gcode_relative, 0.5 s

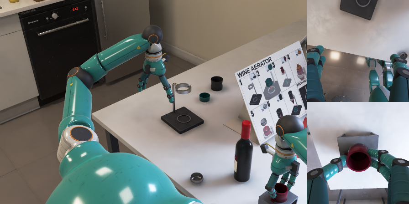R 460 -227 100, 0 0 -100, 98 -18 0, 39, tips 0 -28 145, 12 27 146, -12 28 147. L 518 314 222, 0 0 -100, 0 -100 0, 126, tips 0 75 145, 12 -74 147, -12 -74 147. Base. Camera -390 -531 979, 61 58 -54, 66 -75 -6

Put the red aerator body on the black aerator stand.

T1 G91 G1 X-0.1 Y0.0 Z7.6 A0.0 B0.0 C0.0 S23.8
T1 M100 (thumb) 0.0 -1.6 0.9
T1 M100 (index) 0.0 1.2 0.5
T1 M100 (middle) 0.0 1.0 0.1
